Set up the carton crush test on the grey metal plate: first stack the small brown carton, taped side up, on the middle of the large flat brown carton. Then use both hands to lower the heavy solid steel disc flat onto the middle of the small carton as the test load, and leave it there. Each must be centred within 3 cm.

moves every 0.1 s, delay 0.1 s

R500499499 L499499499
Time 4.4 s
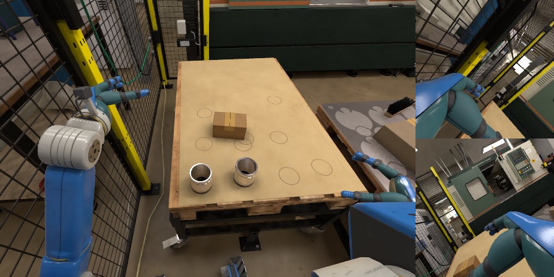C548 R591603313421517559556482581096t515488623i521606624m504606625e584605189 L451570358559512580581491441096t515512623i521394624m504394625e427627254 E488548

E491497
E468491
E435481
E401471
R499498499 E373462
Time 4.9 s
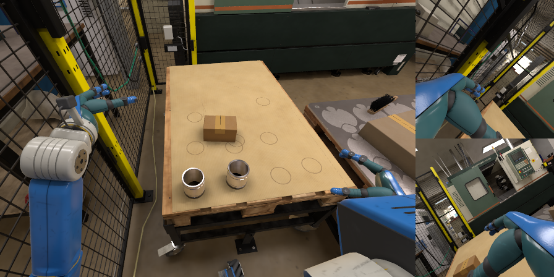C546 R583604321416517551548482586096t515488623i521606624m504606625e588605197 L438570351551512585586491450096t515512623i521394624m504394625e426627246 E483546

E356458
E353457
E365460
E390467
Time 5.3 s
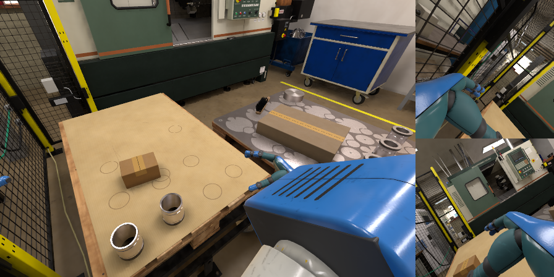C537 R524607348402517499496482598096t515488623i521606624m504606625e593608245 L385573299499512599600491502096t515512623i521394624m504394625e429631202 E451537

E425478
hold
hold
hold
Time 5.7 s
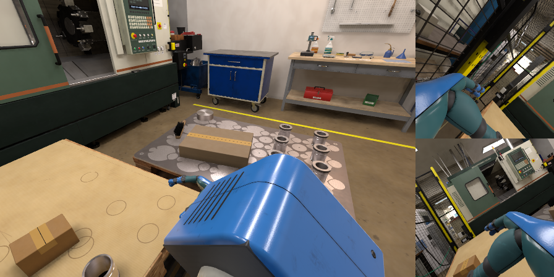C530 R478609347409517462459482590096t515488623i521606624m504606625e581611278 L368576249462512592592491539096t515512623i521394624m504394625e445633176 E429530

hold
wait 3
Rt500498499i500502499
Rt500492497i500509496m500505498
Rt498485492i500519489m500514492
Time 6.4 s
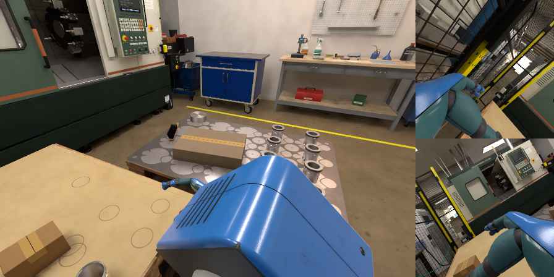C530 R476609346410517461458482589096t515487623i521606624m504606625e580611279 L367576246460512591591491541096t515512623i521394624m504394625e446633175 E428530

Rt499481487i500522484m500517488
Rt502483487i500517487m500515488
Rt502490491i500511490m500512490
Rt499495495i500504495m500508494
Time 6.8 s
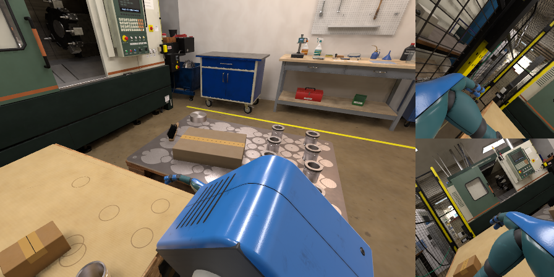C530 R476609346410517461458482589096t515466610i521627610m504624613e580611279 L367576246460512591591491541096t515512623i521394624m504394625e446633175 E428530

hold
Rt500501500i500497501m500499501
R496500500501500499500t501503502i500496503m500498501
R488501502502499498500t501511507i500490506m500495502
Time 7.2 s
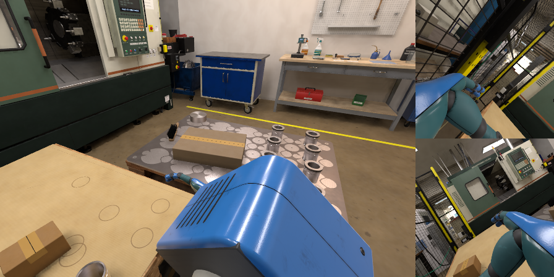C530 R476609346410517461458482589096t515464607i521628608m504629609e580611279 L367576246460512591591491541096t515512623i521394624m504394625e446633175 E428530

R475503503503497495500t500504503i500498502m500498501
R461506505504496492500t500513508i500492504m500494503
R450508506506496489500t500500501i500501500m500500501
R445508508506496488500t500509505i500493504m500496502e497469588
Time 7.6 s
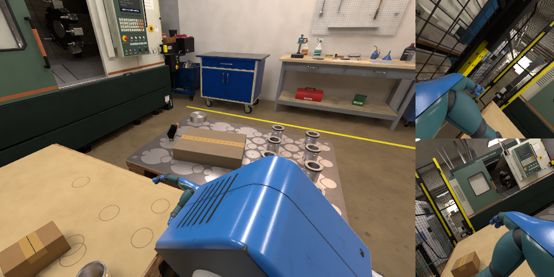C530 R464612348413526458453481586096t515474614i521621613m504624612e580610291 L367576246460512591591491541096t515512623i521394624m504394625e446633175 E428530

R444508507507495488500t500492495i500506497m500503499e486467589
R446507505507495489500e470486571
R444507505507495489500m500503499e456510551
R443509507507496488500
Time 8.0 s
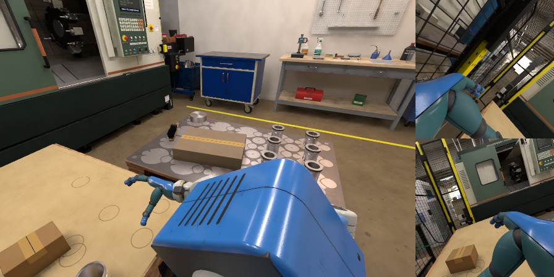C530 R442616350422543455443482580096t515469611i521625611m504626611e574601322 L367576246460513591591491541096t515512623i521394624m504394625e446633174 E428530

R442509507507496488500
R442509507507496488500
R442508506507495488500
R442508507507495488500
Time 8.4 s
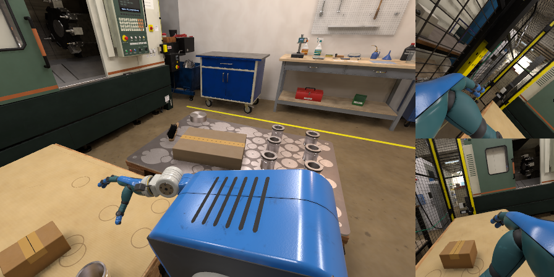C530 R420621353433559455436484575096t515467610i521626610m504627611e552609336 L367576246460512591591491541096t515512623i521394624m504394625e446633174 E428530

R443509506507495488500
R443509506507495488500
R443509505507495488500 L501498499
R443509505507495488500
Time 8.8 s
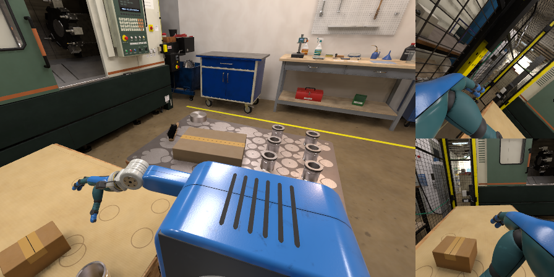C530 R401625355445571456429488570096t515467610i521626610m504627611e526608347 L368576246460513591591491541096t515512623i521394624m504394625e446633174 E428530

R442509505507495488500
R441510505507495488500
R441510504507495489500
R443511504507495489500
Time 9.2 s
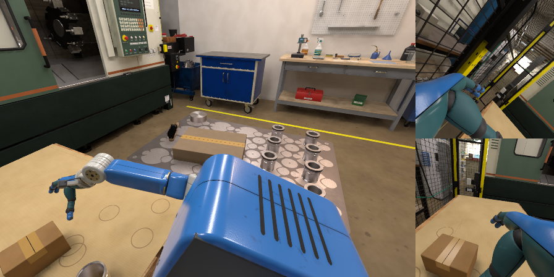C530 R376631359462584460423495563096t515467610i521626610m504627611e498603350 L368576246460512591591491541096t515512623i521394624m504394625e446633174 E428530

R453509503506496491500
R466505501504497493500
R480503500503498496500
hold
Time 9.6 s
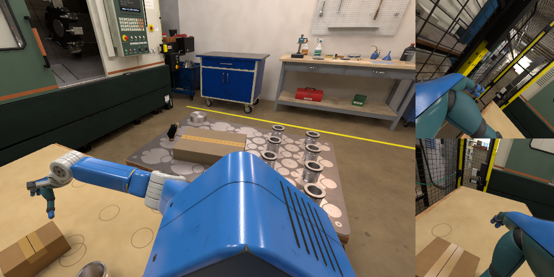C530 R359634361474590464419501559096t515467610i521626610m504627611e474596345 L368576246460512591591491541096t515512623i521394624m504394625e447633175 E428530

hold
hold
hold
hold
R500498498
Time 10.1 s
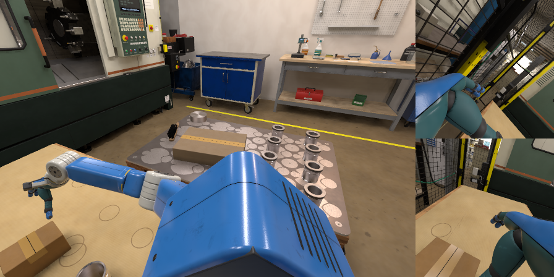C530 R358635361475590465419500558096t515467610i521626610m504627611e471595343 L368576246460512591591491541096t515512623i521394624m504394625e447633174 E428530

R501497498
hold
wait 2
R499503495t500502502i500498502m500498502
R497510490t500505503i500496502m500498501
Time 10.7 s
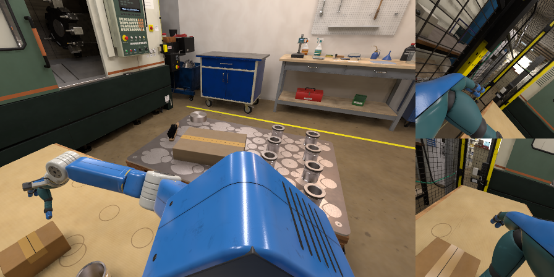C530 R358635361475590465419500558096t515467610i521626610m504627611e471595343 L368576246460512591591491541096t515512623i521394624m504394625e447633174 E428530

R493521484t500501502i500498502m500498502
R490529479t500505503i500496502m500498501
R489534475t500512507i500491505m500495502
R490534473t500500499i500499501m500499501
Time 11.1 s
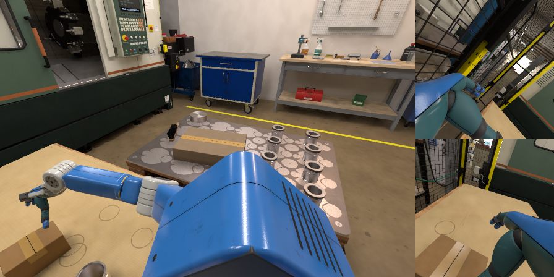C530 R356641357475590465419500558096t515470612i521623612m504625613e469598340 L368576246460512591591491541096t515512623i521394624m504394625e447633174 E428530

R491534475t500495497i500504498m500501500
R492531479
R493527484
R494523487t500502501i500496503m500496503
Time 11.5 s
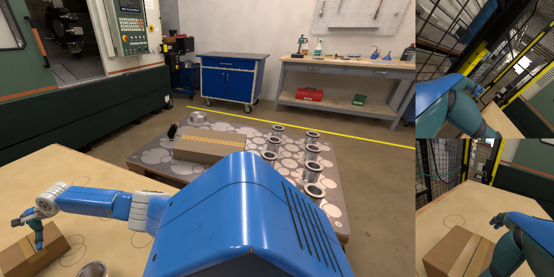C530 R352656347475590465419501558096t515470612i521623613m504623614e465603333 L368576246460512591591491541096t515512623i521394624m504394625e447633175 E428530

R496516491t500504503
R498510495
Rm500499501
R501500499t500499499i500499500
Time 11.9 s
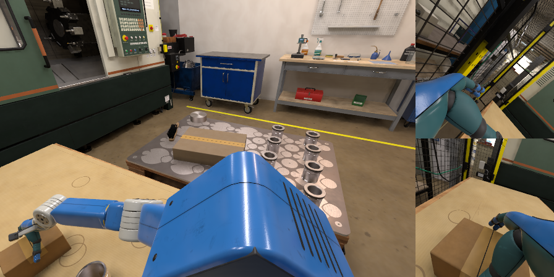C530 R350664343475590465419500558096t515473614i521619615m504620617e461604328 L368576246460512591591491541096t515512623i521394624m504394625e447633175 E428530

Rt500508504i500492504m500496502
Rt500503502i500496503m500495504
Rt500504502i500498502
Rt500501501i500499502m500496503
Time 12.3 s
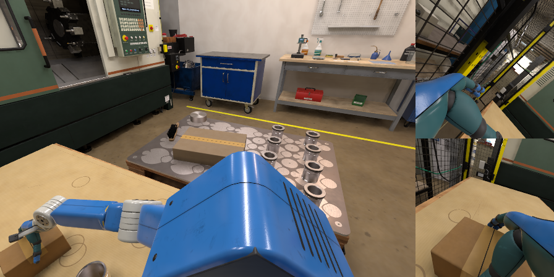C530 R350665343475590465419500558096t515478617i521614618m504617619e461604328 L368576246460512591591491541096t515512623i521394624m504394625e447633175 E428530

Rt500502501i500497502m500495503
Rt500502502i500495503m500495503
Rt500503502i500494504m500495503
Rt500503502m500495503
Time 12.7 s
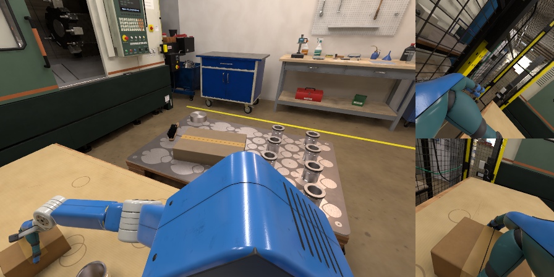C530 R350665343475590465419500558096t515480618i521612621m504611623e461604328 L368576246460512591591491541096t515512623i521394624m504394625e447633175 E428530

Rt500506503i500494503m500495502
Rt500506503i500498501m500494501
Rm500495500
Rt500506502i500499500m500495500
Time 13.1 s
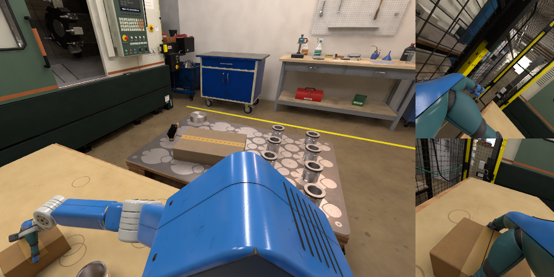C530 R350664343475590465419500558096t515485622i521610623m504605625e461604328 L368576246460512591591491541096t515512623i521394624m504394625e447633175 E428530

Rt500507502i500492503m500498500
Rt501523505i500481506m500493501
Rt501539504i499471506m500487501
Rt501545502i499469505m500485500
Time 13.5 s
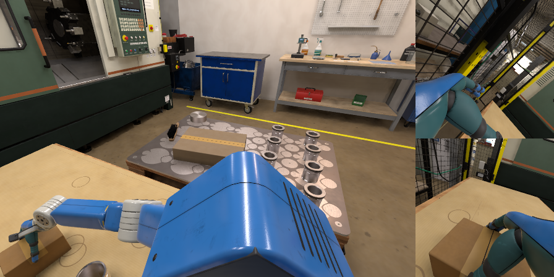C530 R350664343475590465419500558096t515488623i521607624m504603625e461604328 L368576246460512591591491541096t515512623i521394624m504394625e447633175 E428530

Rt501545501i499468504m500481499
Rt501545501
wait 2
R500494499
R501487499
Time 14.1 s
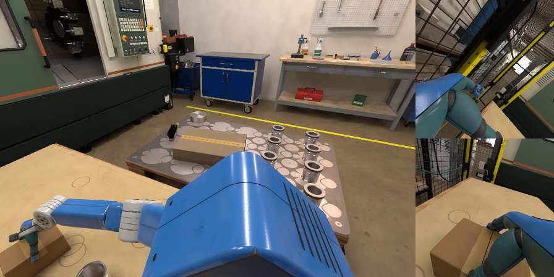C530 R350664343475590465419500558095t515492624i522602625m504601625e461604328 L368576246460512591591491541096t515512623i521394624m504394625e447633175 E428530

R502474498
R506460496500499500500
R511450491e516495521
R516444487
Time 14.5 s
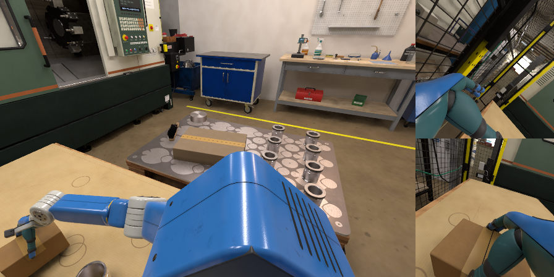C530 R351657342475590465419501558095t514492624i521602625m504601625e465604331 L368576246460513591591491541096t515512623i521394624m504394625e447633174 E428530

R521442483
R525443481499499500500t503545502i498472504m501481500
R529448477
R532452474500498500500
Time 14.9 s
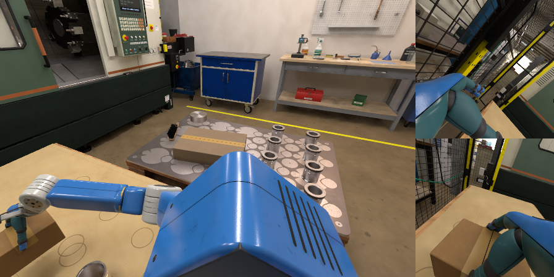C530 R357639337476590465418500558095t514492624i521602625m504601625e474602340 L368576246460512591591491541096t515512623i521394624m504394625e447633174 E428530

R536458470
R539461468500498499500
R541464467e519496512
R543464467e518494512
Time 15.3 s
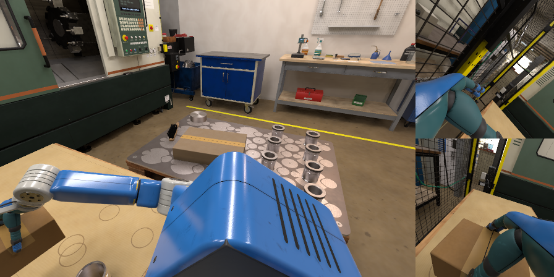C530 R370622327476590465418500557096t514492624i521604625m504602626e482602345 L368576246460512591591491541096t515512623i521394624m504394625e447633174 E428530

R544464467499498500500
R544463466
R542465468500498500500t503544501
R538468470
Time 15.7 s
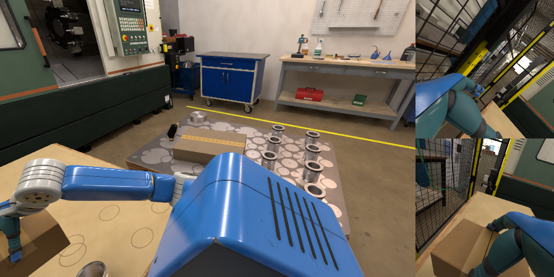C530 R389608313477590464417501555096t514492624i521604625m504602626e489600349 L368576246460512591591491541096t515512623i521394624m504394625e447633174 E428530

R530475477
R521482483500499499500
R511489491
hold
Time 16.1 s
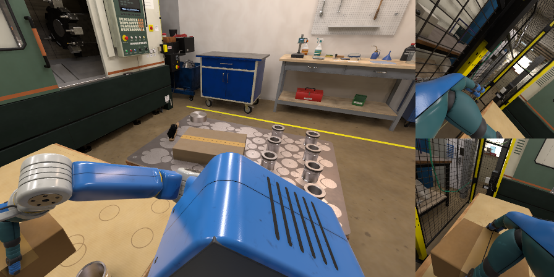C530 R401599304477590464416501554096t515492624i521604625m504602626e490598351 L368576246460512591591491541096t515512623i521394624m504394625e447633175 E428530

hold
hold
Rt501543501m501480500 B499500500
B494498499
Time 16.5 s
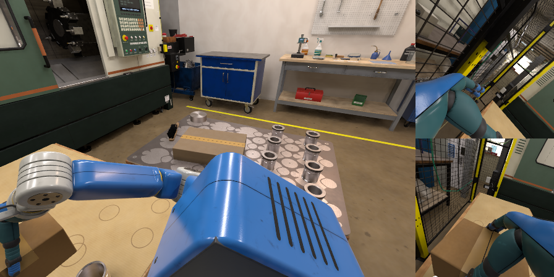C530 R402598304478590463416501554096t515492624i521604625m504602626e490598351 L368576246460512591591491541096t515512623i521394624m504394625e447633174 E428530

B487496499
B479494498
B473492497
R503496499 B466490496
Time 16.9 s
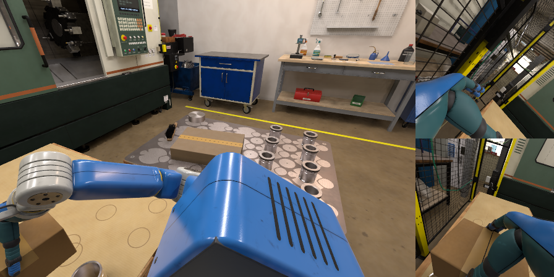C530 R402599304478591463416502554096t515492624i521604625m504602626e492598351 L368576246460512591591491541096t515512623i521394624m504394625e449633175 E428530

B460488496
B454486495
B449484494
Rt500543501m501479499 B442483493
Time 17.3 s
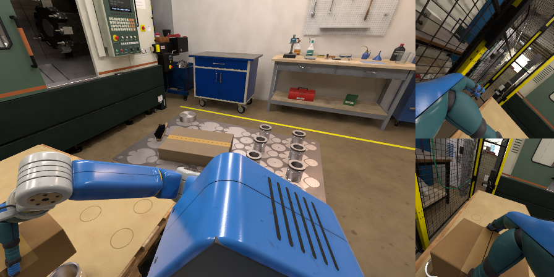C530 R402598304478591463416501554096t515492624i521604625m504602626e490598351 L368576246460512591591491541096t515512623i521394624m504394625e447633175 E428530

B439482493
B435481493
B433480493
B428479492
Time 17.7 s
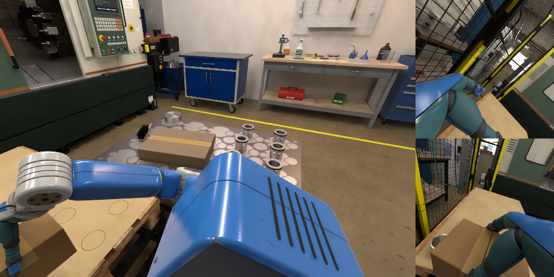C530 R402598303478590463416501554096t514492624i521604625m504602626e490598351 L368576246460512591591491541096t515512623i521394624m504394625e447633175 E428530

B427479492
B425478492
B426478492
B426478491
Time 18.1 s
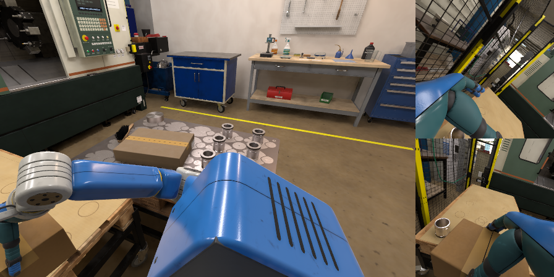C530 R401598303478590463416501554096t514492624i521604625m504602626e489598351 L368576246460512591591491541096t515512623i521394624m504394625e447633174 E428530

B428479491
B428479492
B432480493
B435481493
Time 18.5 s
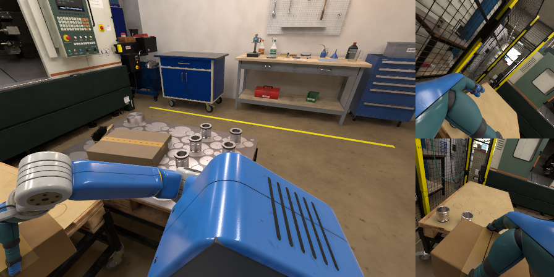C530 R401598303478590463416501554096t514492624i521604625m504602626e490598351 L368576246460512591591491541096t515512623i521394624m504394625e447633174 E428530

B438482493
B442483493
B448485494
B454486495
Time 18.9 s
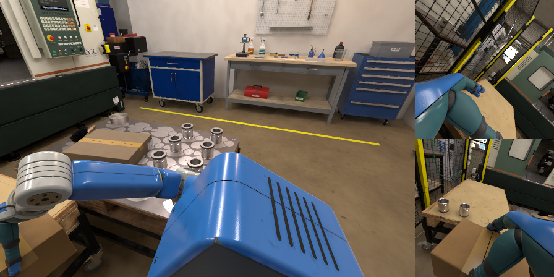C530 R401598303478590463416501554096t514492624i521604625m504602626e493598351 L368576246460512591591491541096t515512623i521394624m504394625e449633174 E428530

Rt501542502i499471504m501479500 B459488496
B466490496
B473492497
B479493498
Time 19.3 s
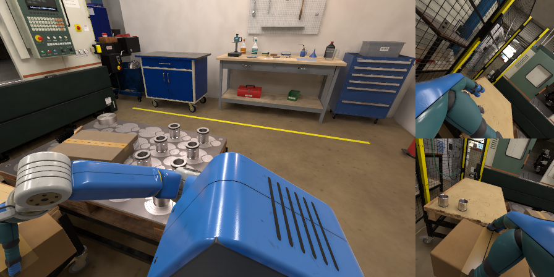C530 R401598303478590463416501554096t514491624i521603625m504601626e489598350 L368576246460512591591492541096t515512623i521394624m504394625e446633174 E428530

Rt502544502i499474504 B486495498
B493498499
B496496500
B492487500
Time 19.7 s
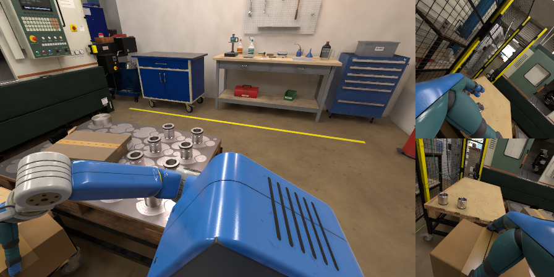C530 R401598303478590463416501554096t513491624i521603625m504601626e489598350 L368576246460512591591492541096t515512623i521394624m504394625e446633174 E428530

B486476500
B479465501
B473456501
B468448500
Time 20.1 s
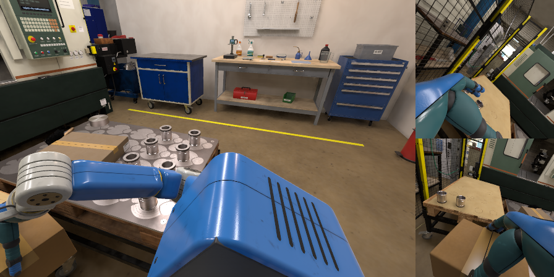C530 R402598304478591464416501554096t513491624i521603625m504601626e491598353 L368576247460512591591491541096t515512623i521394624m504394625e448633177 E428530

B465444500
B465443501
B466445501
Rt503543502 B467447500
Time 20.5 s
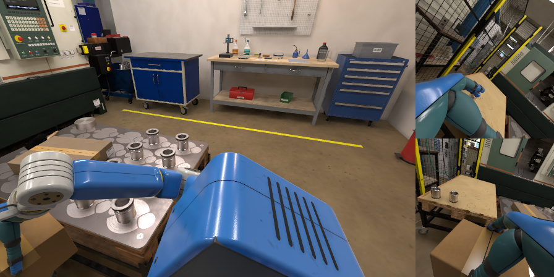C530 R402598304478590463416501554096t513491624i521603625m504601626e490598351 L368576246460512591591491541096t515512623i521394624m504394625e446633175 E428530

B470453500
B474459500
B481469500
B488480500
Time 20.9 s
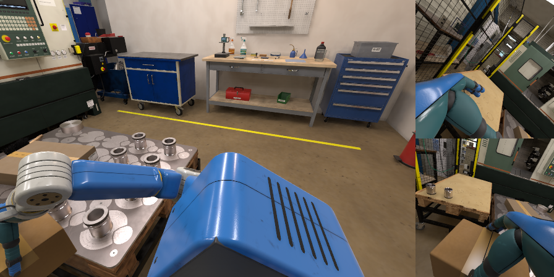C530 R401598303478590463416501554096t514491624i521603625m504601626e489598350 L368575246460513591591492541096t515512623i521394624m504394625e446633174 E428530

B495491500
B499496500
B500495500
B500490501
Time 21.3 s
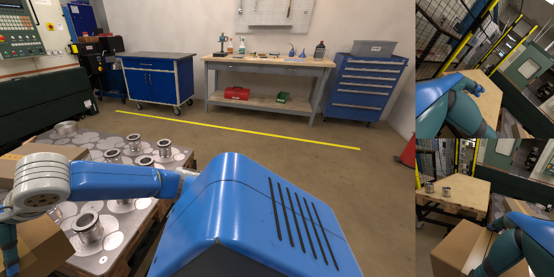C530 R401598302478590463416501554096t514491624i521603625m504601626e488598349 L367576245460513591591492541096t515512623i521394624m504394625e446633172 E428530

B500484501
B499479501
B499475501
B499471501
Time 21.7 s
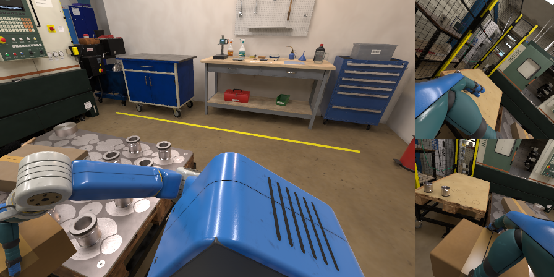C530 R402598304478591464416501554096t514491624i521603625m504601626e490598352 L368576246460512591591491541096t515512623i521394624m504394625e447633175 E428530

B499467501
B499463501
B499459502
B498454502
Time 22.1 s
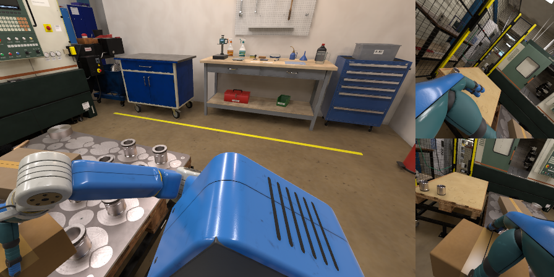C530 R402598304478591464416501554096t514491624i521603625m504601626e490598352 L368576246460512591591491541096t515512623i521394624m504394625e447633175 E428530

B498450502
B498447502
B498444502
Rt503543502i499474504 B498440502
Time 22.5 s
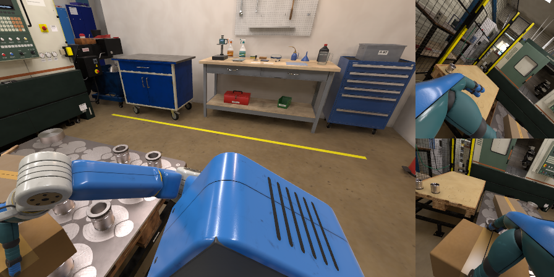C530 R402598304478591464416501554096t514491624i521603625m504601626e491598354 L368576246460512591591491541096t515512623i521394624m504394625e448633178 E428530

B498437502
B498434502
B498433502
B498431502
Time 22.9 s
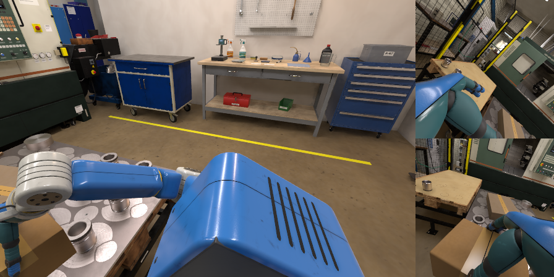C530 R402598304478591464416501554096t515491624i521603625m504601626e490598351 L368576246460512591591491541096t515512623i521394624m504394625e447633175 E428530

B497428502
B497425503
B498423503
B498423503
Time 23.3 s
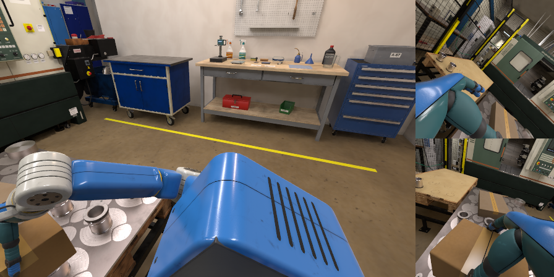C530 R402598304478591464416501554096t515491624i521603625m504601626e491598356 L368576246460512591591491541096t515512623i521394624m504394625e449633179 E428530

B497422503
B497421503
B497420502
B498419502
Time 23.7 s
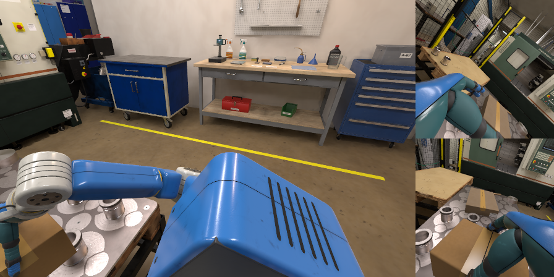C530 R402598303478590463416501554096t515491624i521603625m504601626e491598354 L368576246460513591591491541096t515512623i521394624m504394625e448633178 E428530

B498420503
B498419503
Rt501543502i499475504m501479500 B497420503
B497421503
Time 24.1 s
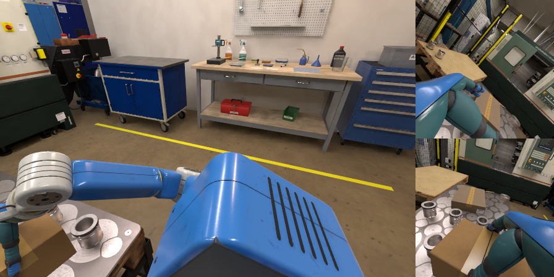C530 R402598304478590463416501554096t515491624i521603625m504601626e491598355 L368576246460512591591491541096t515512623i521394624m504394625e448633178 E428530

B497422503
B497425502
B497425502
B498428502
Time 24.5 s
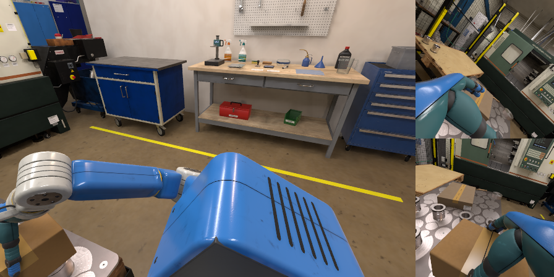C530 R402598303478590463416501554096t515491624i521603625m504601627e490598351 L368576246460512591591491541096t515512623i521394624m504394625e447633174 E428530

B498429503
B498431503
B498433502
B498438502
